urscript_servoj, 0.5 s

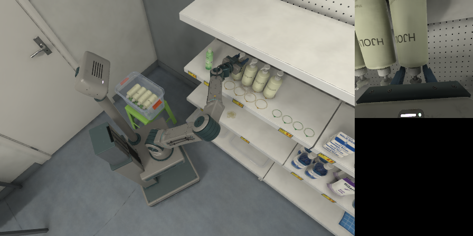R joints 44 46 86 106 -144 40 105, 719 159 1055, 96 25 -12, -25 97 1, 46. Torso joints 330. Base. Camera 83 -446 1890, 13 45 -88, 90 -43 -9
servoj([0.7707, 0.8024, 1.4988, 1.8551, -2.5180, 0.7025, 1.8257])
rq_move(149)
set_torso([0.330])
set_base([0.000, 0.000, 0.0000])

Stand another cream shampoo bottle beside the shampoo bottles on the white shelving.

servoj([0.8429, 0.8792, 1.5472, 1.8366, -2.6003, 0.4803, 1.7782])
rq_move(242)
set_base([0.000, 0.000, 0.0003])
